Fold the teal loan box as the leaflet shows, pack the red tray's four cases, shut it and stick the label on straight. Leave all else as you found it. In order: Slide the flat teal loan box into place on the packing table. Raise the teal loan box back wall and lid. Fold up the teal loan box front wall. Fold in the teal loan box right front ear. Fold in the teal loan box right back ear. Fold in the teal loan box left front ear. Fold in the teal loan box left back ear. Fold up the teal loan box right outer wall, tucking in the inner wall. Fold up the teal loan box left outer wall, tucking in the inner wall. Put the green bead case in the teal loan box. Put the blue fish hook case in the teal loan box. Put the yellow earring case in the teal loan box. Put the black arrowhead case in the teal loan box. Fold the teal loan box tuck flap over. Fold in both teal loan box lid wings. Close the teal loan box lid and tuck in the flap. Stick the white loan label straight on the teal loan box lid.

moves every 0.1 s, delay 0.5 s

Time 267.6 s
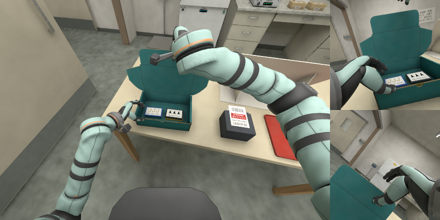C554 R510553353488579560511441580053t513508605i517574605m503574605e581560300 L478609326562574526508527404044t512489604i518432605m503432605e424624236 E500545

R501499499 L501499499
hold
R501499499
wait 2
L506507498t500498500
R500498500 L513516498t500497500i500503500m500503500
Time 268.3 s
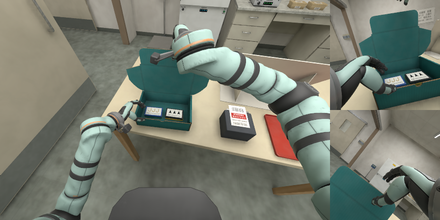C554 R510554353488579560511441580057t513505605i517574605m503574605e582560300 L478609326562574526508527404044t512489604i518432605m503432605e424624236 E500545

L515518498t501492500i500505500m500502500e501501494
R500498500 L515518497501501500500t500498500i500502500m500502500e494499497
R500499500500501500500 L515518497t500496500i500502500m500502500e499500496
R500499500 L513517497t500501500m500502500
L508510498
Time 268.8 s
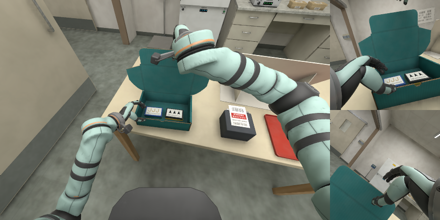C554 R510554354488579560511441580057t513505605i517574605m503574605e582560300 L480612325562574526508527404043t513488604i518432605m503432605e427624234 E500545

Lm500501500
hold
Lt500497500i500502500m500503500
Lt500495500i500505500m500505500
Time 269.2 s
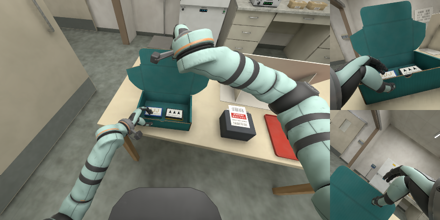C554 R510554354488579560512441580057t513505605i517574605m503574605e582560300 L487620325562574526507528404035t513483605i518436605m503435605e426624232 E500545

Lm500505500
Lt500495500i500505500m500505500
Lt500496500i500505500m500505500
Lt500496500i500504500m500505500
Lt500496500i500505500m500505500
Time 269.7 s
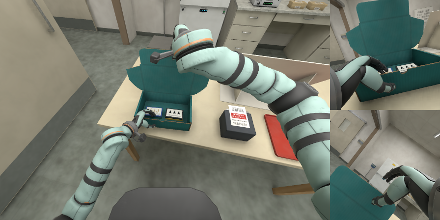C554 R510554354488579560512441580057t513505605i517574605m503574605e582560300 L488622325562574526507528404033t513483605i517438605m503438605e427625232 E500545

Lt500496500i500505500m500505500
Lt500495500i500505500m500505500
Lt500495500i500505500m500505500
Lt499500500i500505500m500505500
